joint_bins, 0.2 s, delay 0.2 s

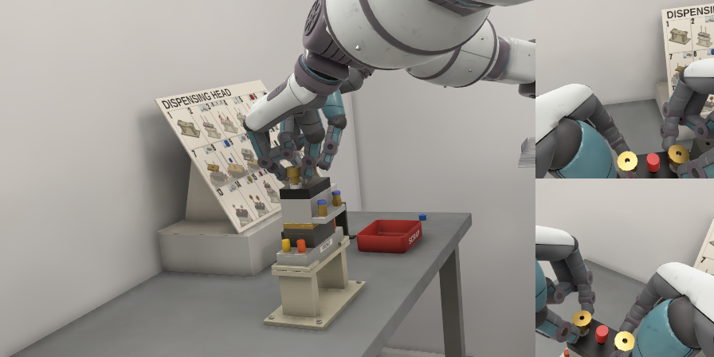R joints 128 13 -75 86 73 -67 62, 799 248 231, -15 37 -92, 94 35 -1, 8, tips 22 37 153, 24 78 154, 9 54 81. L joints 1 118 39 111 84 -46 79, 782 321 231, 15 -39 -91, -94 -35 0, 7, tips 21 -39 152, 23 -79 155, 9 -54 82. Torso joints 280. Camera 199 1113 404, 61 -77 -18, -79 -60 -11

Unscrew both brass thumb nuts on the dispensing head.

122 115 142 96 163 111 51 0 128 128 128 128 128 128 128 128 128 127 145 127 132 119 95 191 0 128 128 128 128 128 128 128 126 128 128
